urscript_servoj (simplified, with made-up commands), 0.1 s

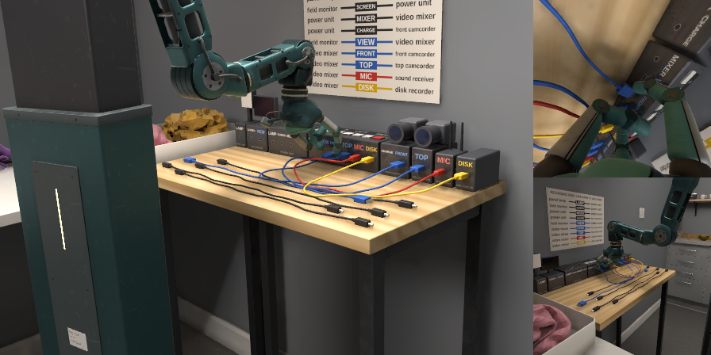R joints 14 8 94 2 -107 6, 490 -100 45, 55 -16 -82, 77 -28 57, 44, tips 0 30 106, 24 14 153, -29 17 154. Torso joints 773. Base. Camera -724 -786 355, 79 55 -26, 56 -83 -5
servoj([0.2392, 0.1446, 1.6370, 0.0374, -1.8650, 0.0972])
rq_move(179)
set_thumb([0.000, 0.030, 0.106])
set_index([0.024, 0.014, 0.153])
set_middle([-0.029, 0.017, 0.154])
set_torso([0.773])
set_base([0.000, 0.000, 0.0000])

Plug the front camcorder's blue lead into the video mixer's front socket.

servoj([0.2211, 0.1115, 1.6529, 0.0130, -1.8505, 0.0486])
rq_move(173)
set_middle([-0.033, 0.019, 0.152])
set_base([0.000, 0.000, 0.0001])
